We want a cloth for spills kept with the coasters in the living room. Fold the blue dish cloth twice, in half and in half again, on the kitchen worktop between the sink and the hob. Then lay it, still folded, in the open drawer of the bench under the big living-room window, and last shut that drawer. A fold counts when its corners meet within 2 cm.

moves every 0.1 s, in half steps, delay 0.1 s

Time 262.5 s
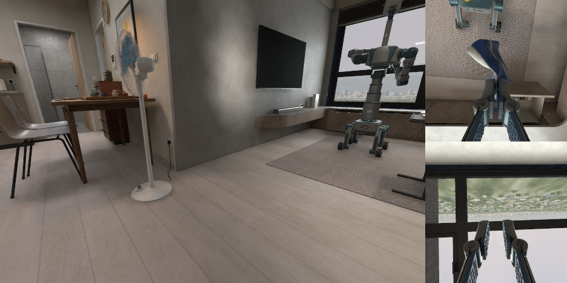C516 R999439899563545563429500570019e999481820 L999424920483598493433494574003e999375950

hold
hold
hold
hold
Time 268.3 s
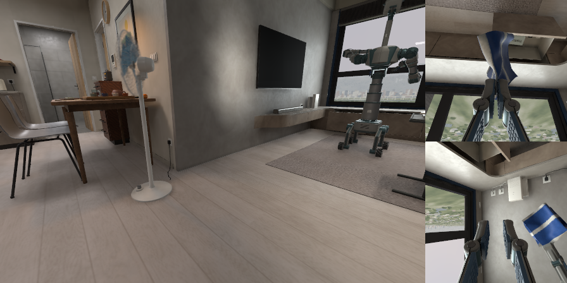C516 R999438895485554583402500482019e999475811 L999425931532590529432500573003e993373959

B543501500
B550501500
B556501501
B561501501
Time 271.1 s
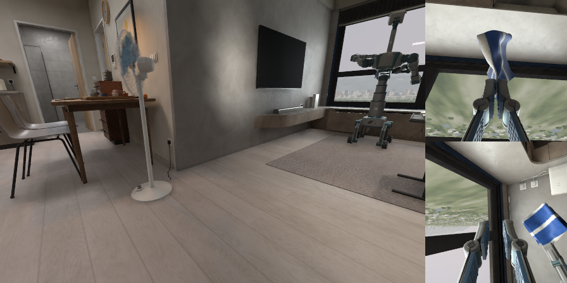C516 R999442973484554583402500481019e999478884 L999428999532590530431500573003e999380999

R501540498e519528490 L501540498e511560511
R500546500e520534488 L501548498e513564511
R499552497e518538488 L499554497e513568511
R499554497500500500500e515540489 L499554497500500500500e513568511
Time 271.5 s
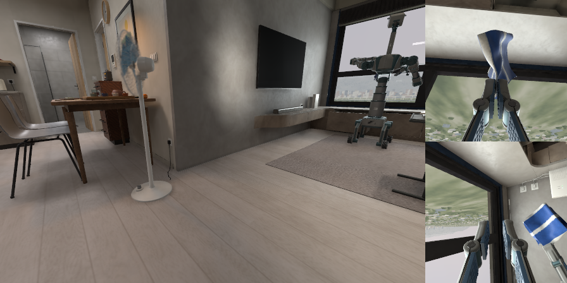C516 R999451973484554583402500481019e999486881 L999437999532590530431500573003e999394999

R501552498e514538491 L498552499e511564511
R501544498e515536495 L498546499499500502500e510556508
R499542497e516536498 L499542497e510554508
R499544497e515538499 L501542498e512554509
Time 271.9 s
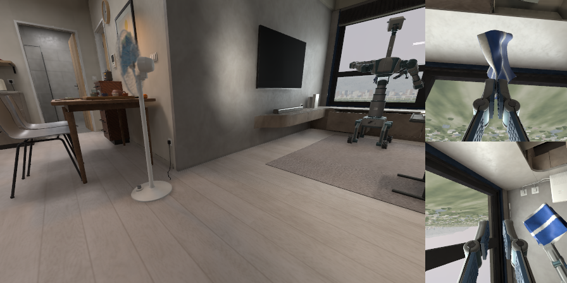C516 R999461973484554583402500481019e999495878 L999448999531591529431500573003e999407999

R498546499499500502500e515538499 L501544498e512556509
R498542499e514536501 L498544499e512554509
R499540497e514536501 L498540499e510552508
R499542497e513538499 L499542497e512552509
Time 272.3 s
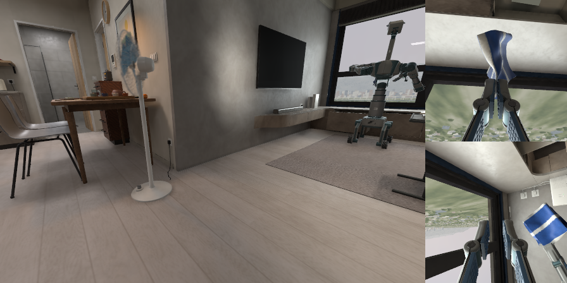C516 R999471973484554582402499481019e999503877 L999457999531591529431500573003e999419999

R498542499e514538501 L499544497e512552509
R500544500e515538499 L498546499e513554510
R501544498e515538499 L500544500e513554510
R499542497e514538501 L499542497e513554510
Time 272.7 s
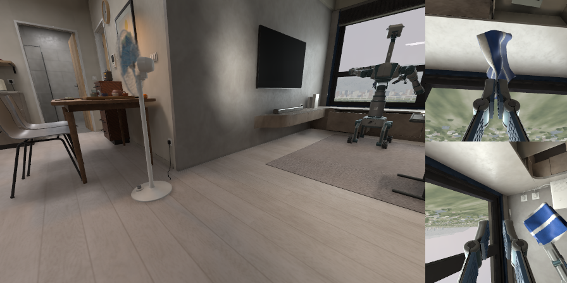C516 R999480973484555582402499482019e999512876 L999467999531591529431500573003e999431999

R499540497e516538504 L499540497e513552510
R498544499e516540502 L499544497e515554510
R498546499e515540499 L500546500499500502500e515556510
R498544499e514538501 L498544499e515554510
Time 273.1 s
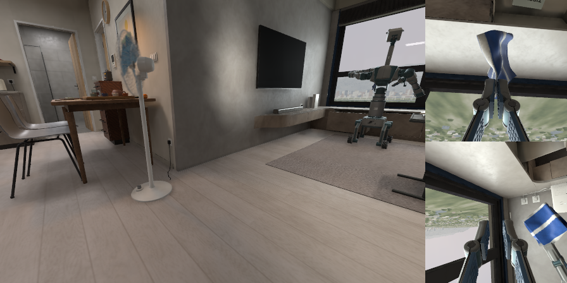C516 R999489973484555582402499482019e999522876 L999476999531591529431500573003e999443999

R499540497e516536504 L499540497e515550510
R499540497e518538505 L499540497e515552510
R499542497e518538503 L499542497e517556511
R500544500e518538503 L498544499e517556511
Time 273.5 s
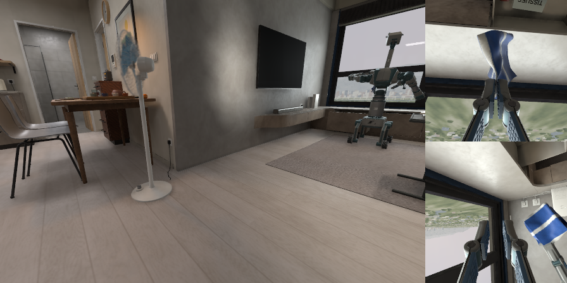C516 R999498973484555582402499481019e999531875 L999485999530591529431500573003e999454999

R500540500e518538505 L499542497e517554511
R498542499e516538502 L499542497e518554509
R499540497e518536503 L499540497e518554509
R499542497e519536501 L498542499e518556509
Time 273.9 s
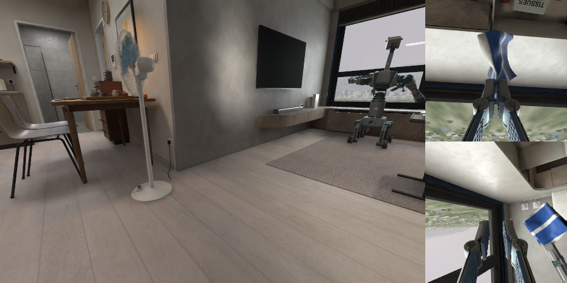C516 R999507973484555582402499481019e999539875 L999494999530591529431500573003e999466999

R498540499e520536504 L498540499e520554510
R498538499e520536504 L499540497e520554510
R499538497e522532500 L499540497501500498500e520554510
R499536497e523530501 L498536499e522552509
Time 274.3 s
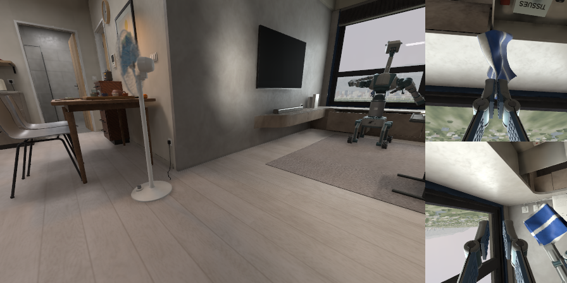C516 R999516973484555582402499481019e999547875 L999502999530591529431500573003e999478999

R498530499503500499500e526528506 L498530499e524548509
R498522499e527522508 L499522497e523540507
R498514499e523508502 L499514497e518528503
Re514494497 L497504497503500499500e510516502
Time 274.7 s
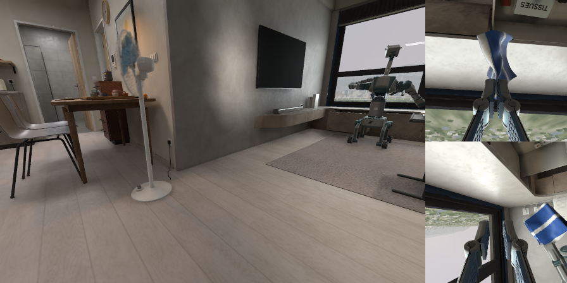C516 R999521973484554583402499481019e999552875 L999508999531591529431500573003e999486999

R497500497501500498500
hold
hold
hold
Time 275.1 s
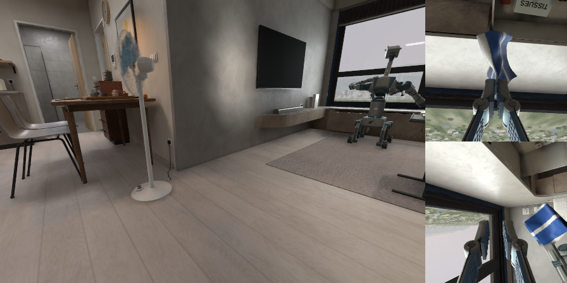C516 R999521972484554583402500481019e999551874 L999508999531590530431500573003e999487999

hold
hold
hold
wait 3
R491510507494498498500 L489516511497500501500e472502506
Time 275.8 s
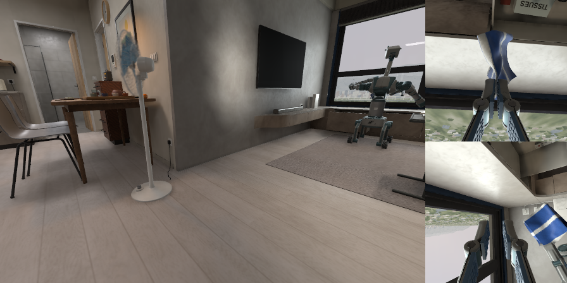C516 R999521972484554583402500481019e999551874 L999508999531590530431500573003e999487999

R483518517487494495500 L481532522497500503500e441500514
R473526526479492492500 L471546536494500504500e420506514
R467532530474492490500 L464556542494500504500e409524512
R464536531472492489500 L462562548493500506500
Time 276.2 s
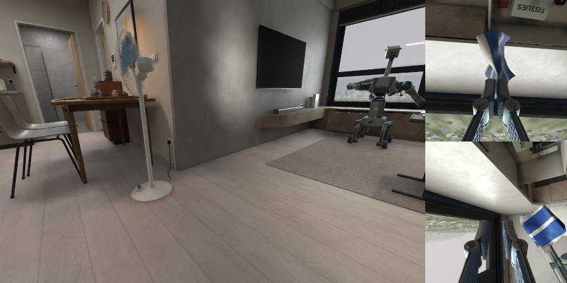C516 R999525976483563576403502477019e999548885 L999515999529592527431500573003e999489999

R464534531472490489500 L462560548493500506500
R464534531471490491500 L462560548493500506500
R466534532471490491500e513464572 L463562546496500505500
R467532530472490489500e518454565 L463562546496500505500
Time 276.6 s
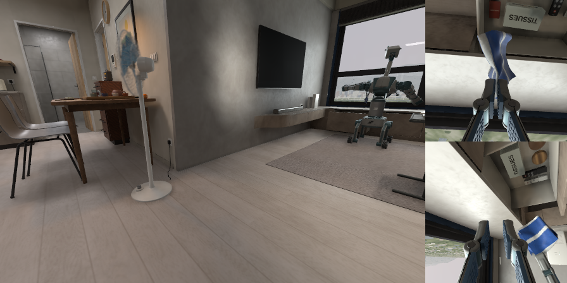C516 R999533984484579559405503470019e999543900 L999528999525594522431501573003e999496999

R467532530474492490500e516450564 L463560546495500507500
R467532530474490490500e515442562 L463558546493500506500
R467534530474490490500e512436563 L464560544493500506500
R467532530474490490500e507432565 L464560544496500505500
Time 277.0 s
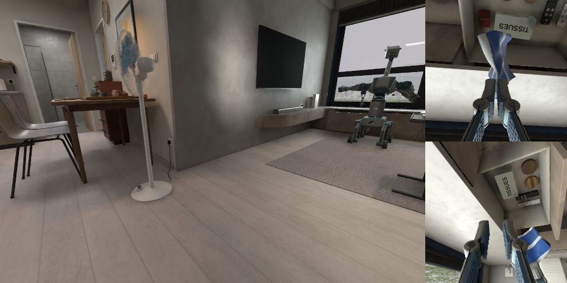C516 R999540991488591540408504462019e999531914 L999542999520596518431501573003e999498999

R468532528473490492500e495442569 L463560546496500505500
R468530528473492492500e486446570 L465558546495500507500
R467532530474492490500e476452572 L465558546495500507500
R467532530474490490500e470448572 L464560544495500507500
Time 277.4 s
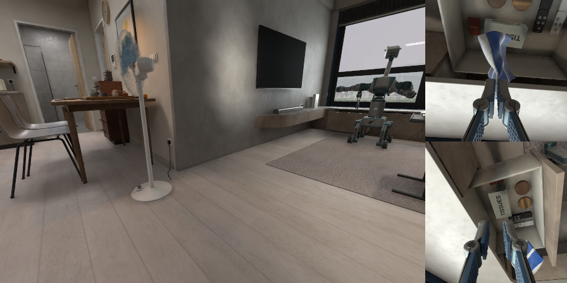C516 R999547998493598520411503455019e999519929 L999555999515598514431500573003e999498999

R468530528474490490500e462458569 L464558542494500504500
R474522522479492492500e462474554 L471546536496500505500
R481518516487494495500e472478539 L479532526
R491510507494498498500e486482520 L489516511499500502500
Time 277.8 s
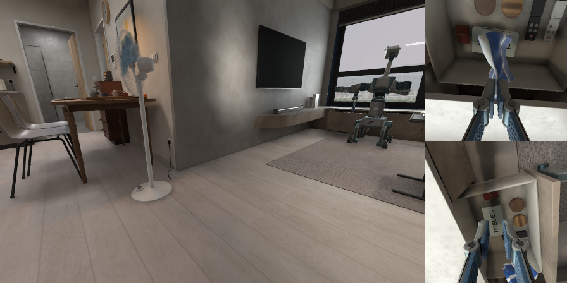C516 R999553999499600501414500449019e999512941 L999566999511599510431501573003e999498999

L497506501
hold
hold
hold
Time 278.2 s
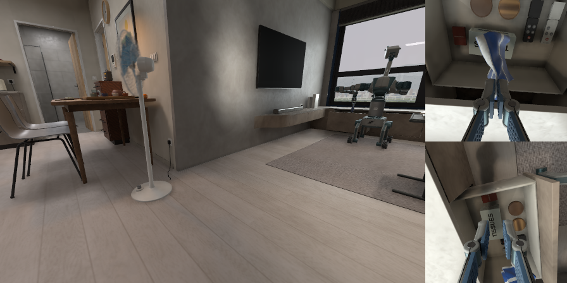C516 R999554999500600500414500449019e999511942 L999568999511599510431501573003e999498999

hold
L501498498
hold
hold
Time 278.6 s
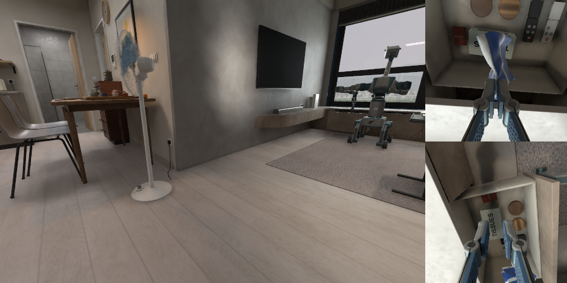C516 R999554999500600500414500449019e999511942 L999567999511599510431501573003e999498999

hold
hold
hold
hold
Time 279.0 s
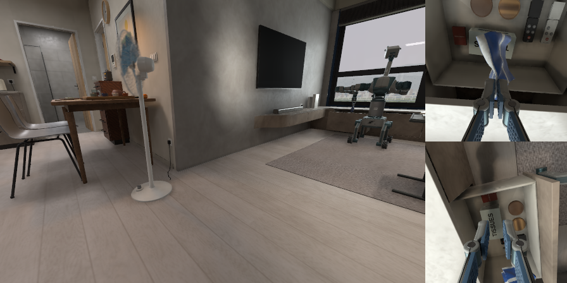C516 R999554999500600500414500449019e999511942 L999567999511599510431501573003e999498999

hold
hold
hold
L498516499501500503500
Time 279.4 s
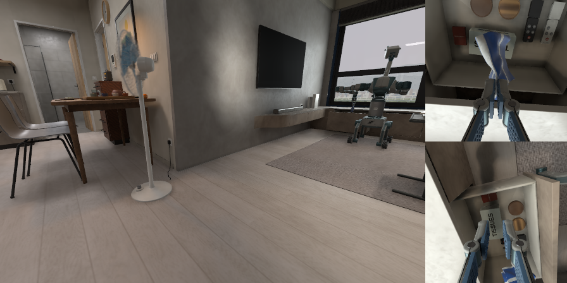C516 R999554999500600500414500449019e999511942 L999567999511599510431501573003e999498999

L493534502504498506500
L490552503505498508500
L488564504506500511500
L486570503508500514500
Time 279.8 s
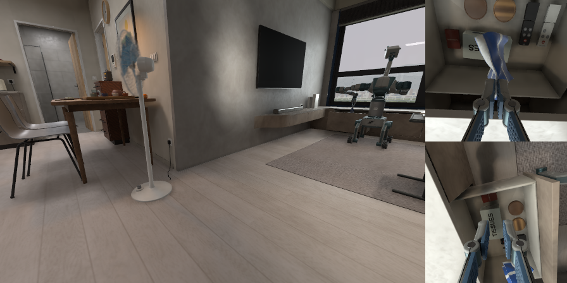C516 R999554999500600500414500449019e999511942 L999578999505599513431494572003e999501999

L486568503508500514500
L485568505506500513500
L485568505506500511500
L486568503508500514500e533528509
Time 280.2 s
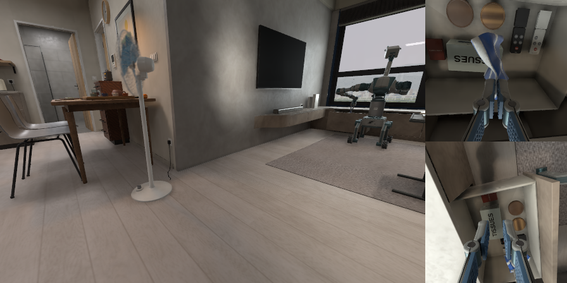C516 R999554999500600500414500449019e999511942 L999593999495598517432484572003e999508999

L487566501508498514500
L489566502509498514500
L487568501509500516500
L489568500505500515500
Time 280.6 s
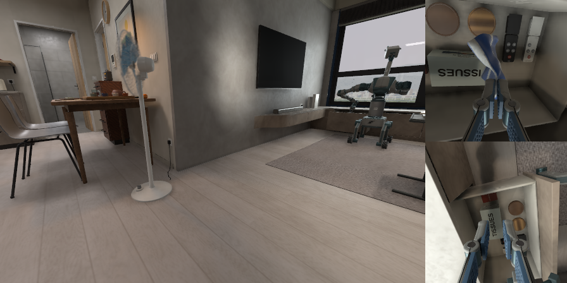C516 R999554999500600500414500449019e999511942 L999608999484596522434473570003e999516999

L490568498502498511500
L493568497503498510500
L493568495503498508500
L496568494503498510500e543538493
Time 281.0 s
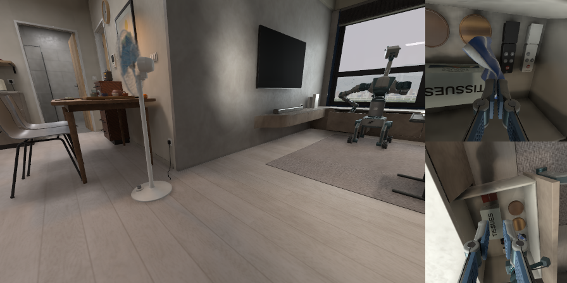C516 R999554999500600500414500449019e999511942 L999623999475594523435466568003e999525999

L496568494503498510500e546538492
L498558495501498509500
L496546494502498507500
L498532495502498505500
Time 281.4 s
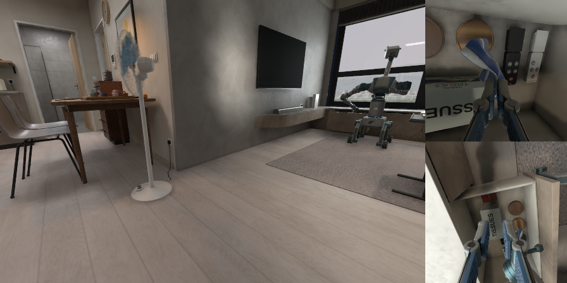C516 R999554999500600500414500449019e999511942 L999636999468592523437461567003e999533999

L500524496
L499512497501500503500
hold
L500500500500500500500
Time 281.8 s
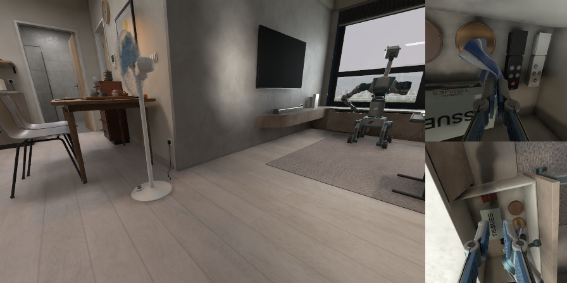C516 R999554999500600500414500449019e999511942 L999639999466591524437459566003e999535999

hold
hold
hold
hold
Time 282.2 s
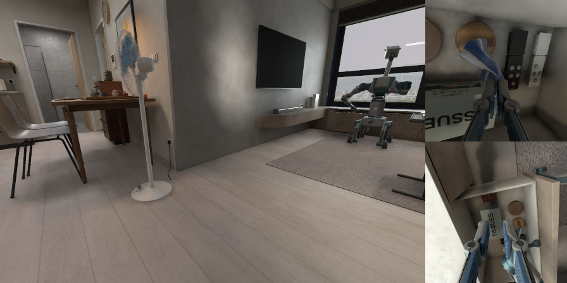C516 R999554999500600500414500449019e999511942 L999639999467591524437460567003e999535999

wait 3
L503508493501500503500
L508518486502498505500
L514526480504498506500
L521528474504500506500
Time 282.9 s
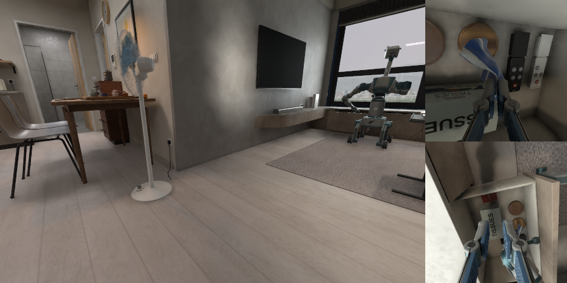C516 R999554999500600500414500449019e999511942 L999642999464590524438457565003e999538999

L524526466502500505500
L525520463
L528514461499498502500
L530512462e537516487
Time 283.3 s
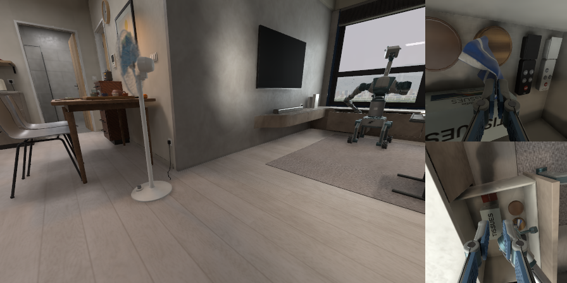C516 R999554999500600500414500449019e999511942 L999647999461589525438455565003e999544999

L532514463
L531516465499500502500
L528518466
L528520466
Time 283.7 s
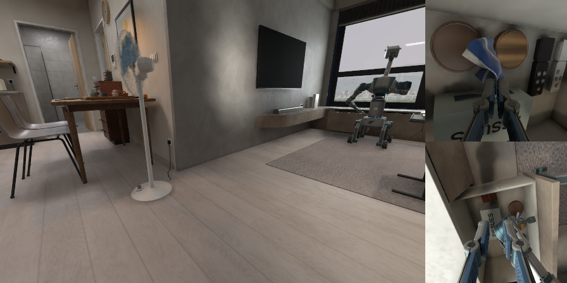C516 R999554999500600500414500449019e999511942 L999650999460589524439455565003e999548999

L528522466498500499500
L528524468
L528526468496500499500
L527526470497498497500
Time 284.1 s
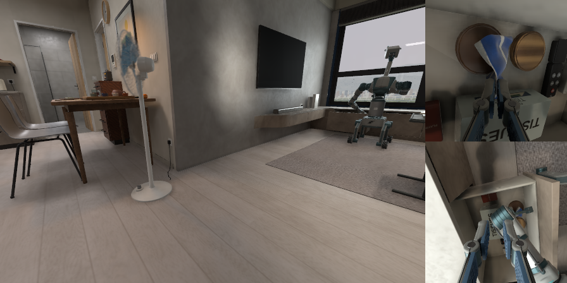C516 R999554999500600500414500449019e999511942 L999656999460589522438456566003e999553999

L522520476497498497500
L515514482497500497500
L508508490
hold
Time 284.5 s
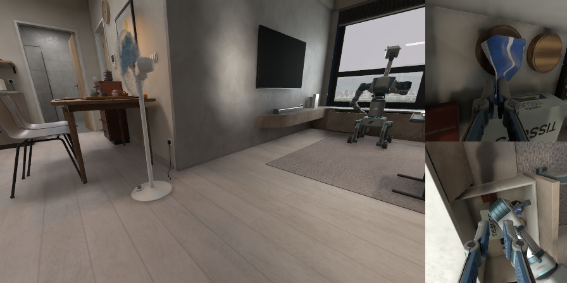C516 R999554999500600500414500449019e999511942 L999659999462590520437459566003e999555999

hold
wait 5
L507506494497500497500
L513512488492500493500
L519518479485500488500e504500500
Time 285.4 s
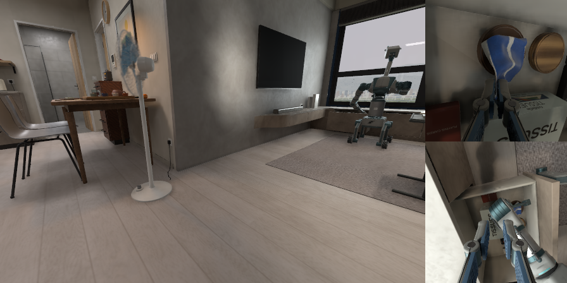C516 R999554999500600500414500449019e999511942 L999660999464591518436461567003e999555999

L524520473482500485500
L528520472481500484500
L528522472481500484500
L527522474481500482500
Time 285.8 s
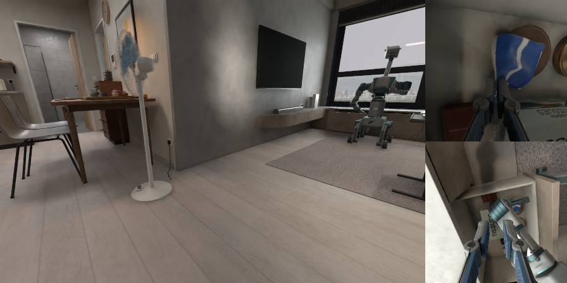C516 R999554999500600500414500449019e999511942 L999664999473596506433477571003e999557999

L525522473481500482500
L525520475481498482500
L524520477481498482500
L524522477480500479500
